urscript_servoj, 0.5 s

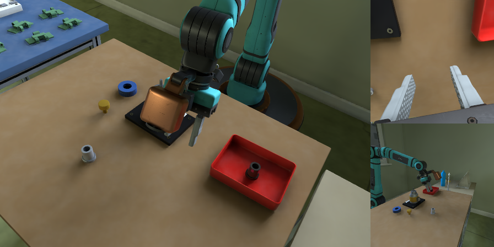R joints -10 6 101 1 52 0, 780 125 96, 35 7 -93, -17 98 1, 50. Camera 1126 356 563, -59 -38 -72, -60 80 7
servoj([-0.1696, 0.1086, 1.7612, 0.0118, 0.9023, -0.0078])
rq_move(139)

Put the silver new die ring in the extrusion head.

servoj([0.0202, 0.2389, 1.6068, 0.0058, 0.9186, -0.0091])
